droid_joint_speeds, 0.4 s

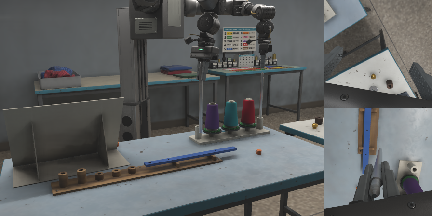R joints 107 48 -131 130 -72 -5 106, 367 -379 329, -10 -17 -98, -87 49 0, 13. L joints 90 30 -102 84 -78 1 144, 574 263 323, 0 0 -100, 0 100 0, 110. Torso joints 939. Camera 649 -1589 485, -34 91 -22, 94 35 -2

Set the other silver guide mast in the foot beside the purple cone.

[-0.12, -0.63, 0.20, 0.21, 0.05, 0.06, 0.89, 1.00, 0.02, 0.00, 0.00, 0.01, -0.01, 0.01, 0.01, 0.00, -0.009]
